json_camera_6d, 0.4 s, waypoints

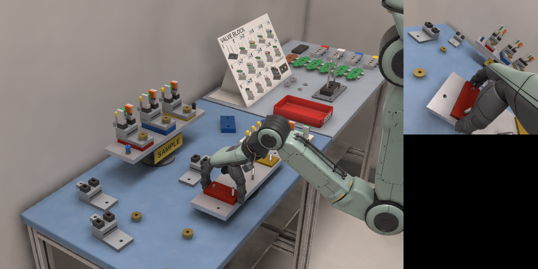R 62 158 1400, -2 85 53, -81 -32 48, 94, tips 20 0 149, 30 113 150, 9 113 149, -14 51 68. Base. Camera 1763, 0 -87 -50
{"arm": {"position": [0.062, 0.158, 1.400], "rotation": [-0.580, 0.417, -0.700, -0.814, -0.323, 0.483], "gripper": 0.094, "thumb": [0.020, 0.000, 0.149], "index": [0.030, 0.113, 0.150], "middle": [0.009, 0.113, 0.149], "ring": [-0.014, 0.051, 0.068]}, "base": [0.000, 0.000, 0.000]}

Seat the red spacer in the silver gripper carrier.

{"arm": {"position": [0.062, 0.160, 1.401], "rotation": [-0.580, 0.424, -0.695, -0.813, -0.352, 0.464], "gripper": 0.079, "thumb": [0.021, 0.028, 0.149], "index": [0.029, 0.097, 0.151], "middle": [0.009, 0.101, 0.149], "ring": [-0.013, 0.051, 0.068]}, "base": [0.000, 0.000, 0.000]}
